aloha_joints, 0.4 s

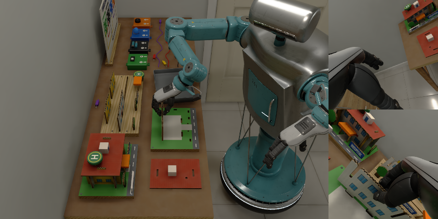R joints 112 21 -92 107 51 -98 99, 591 -67 106, 9 -4 -99, 96 -28 10, 1, tips 16 37 124, 21 53 125, 5 52 126. L joints 48 92 19 124 98 -99 36, 412 390 292, 0 0 -100, -100 0 0, 96, tips 15 12 123, 21 -106 124, 4 -106 125. Torso joints 130. Base. Camera 915 749 981, -27 -66 -70, -92 38 -1
[0.837, 1.600, 0.332, 2.173, 1.715, -1.728, 0.620, 1.00, 0.015, 0.012, 0.123, 0.021, -0.106, 0.124, 0.004, -0.106, 0.125, 1.949, 0.361, -1.599, 1.865, 0.898, -1.711, 1.735, 0.01, 0.016, 0.037, 0.124, 0.021, 0.053, 0.125, 0.005, 0.052, 0.126, 0.130, 0.000, 0.000, 0.000]

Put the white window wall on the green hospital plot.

[0.836, 1.602, 0.331, 2.172, 1.715, -1.725, 0.620, 1.00, 0.015, 0.012, 0.123, 0.021, -0.106, 0.124, 0.004, -0.106, 0.125, 1.934, 0.361, -1.608, 1.865, 0.881, -1.704, 1.742, 0.00, 0.016, 0.052, 0.119, 0.020, 0.044, 0.121, 0.005, 0.046, 0.123, 0.130, 0.000, 0.000, 0.000]
